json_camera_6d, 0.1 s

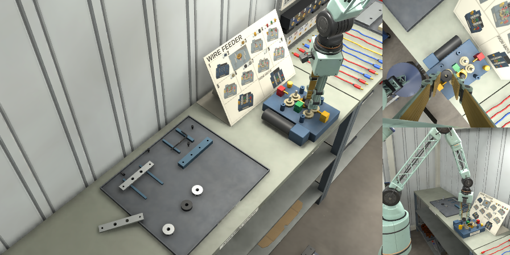R 447 -106 1630, 0 67 75, 0 -75 67, 38. Base. Camera 2099, -3 -65 -76
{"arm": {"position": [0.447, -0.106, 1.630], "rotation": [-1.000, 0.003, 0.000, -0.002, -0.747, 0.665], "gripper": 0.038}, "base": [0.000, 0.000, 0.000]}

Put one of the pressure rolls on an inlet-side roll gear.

{"arm": {"position": [0.453, -0.103, 1.642], "rotation": [-1.000, 0.021, 0.009, -0.010, -0.760, 0.650], "gripper": 0.029}, "base": [0.000, 0.000, 0.000]}
